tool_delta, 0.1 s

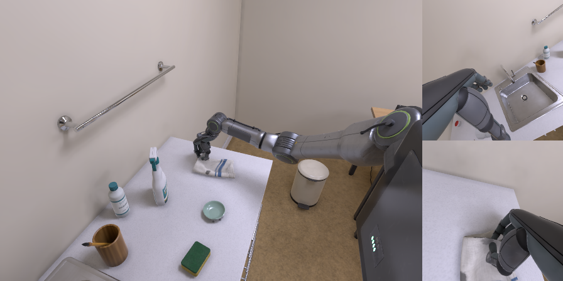R -52 788 902, 5 96 -28, -63 25 74, 0, tips 20 45 128, 23 61 130, 8 53 74, -12 51 67, -26 50 61. L -152 210 -90, 0 100 0, 93 0 -37, 114, tips 18 13 147, 25 -124 148, 5 -124 149, -15 -125 145, -33 -123 122. Camera 822, 0 59 81, 100 1 0

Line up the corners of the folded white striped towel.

R499502501500499499500t502510495i502490494m500500501r500500500l501499501 L500500500
